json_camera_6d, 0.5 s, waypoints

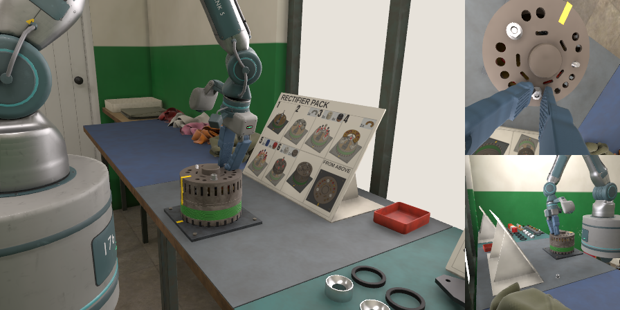R -17 19 920, -16 87 46, -59 -46 66, 16. Camera 399, 0 -96 -27
{"arm": {"position": [-0.017, 0.019, 0.920], "rotation": [-0.788, 0.162, -0.594, -0.593, -0.457, 0.662], "gripper": 0.016}}

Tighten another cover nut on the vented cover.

{"arm": {"position": [-0.015, 0.021, 0.917], "rotation": [-0.802, 0.167, -0.574, -0.578, -0.463, 0.673], "gripper": 0.008}}
